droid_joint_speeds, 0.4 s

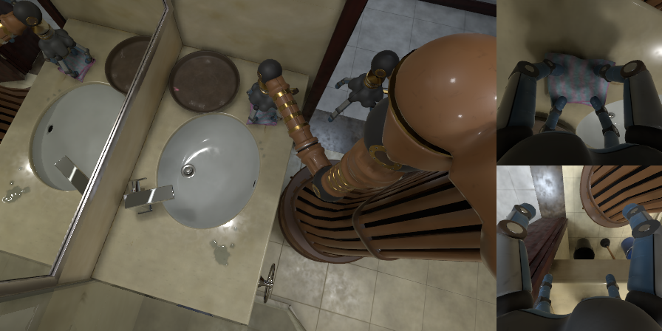R joints -35 -22 4 127 2 -104 -58, 324 -106 875, 0 0 -100, 0 100 0, 195, tips 0 -110 179, 109 0 179, 0 109 179, -109 0 179. L joints 18 -4 -21 104 -2 -99 23, 510 203 823, 2 0 -100, -95 -33 -2, 83, tips 0 50 179, 52 0 179, 1 -52 179, -50 -1 178. Torso joints 547. Camera 50 549 1955, 24 -14 -96, -49 -87 1

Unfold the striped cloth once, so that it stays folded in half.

[0.00, 0.00, 0.00, 0.00, 0.00, 0.00, 0.00, 0.00, 0.000, 0.000, 0.000, 0.000, 0.000, 0.000, 0.000, 0.000, 0.000, 0.000, 0.000, 0.000, 0.02, -0.12, -0.03, 0.11, -0.04, -0.01, 0.68, 0.56, 0.000, 0.000, 0.000, -0.003, -0.001, 0.001, -0.003, 0.001, 0.000, -0.002, 0.000, 0.000, 0.000]
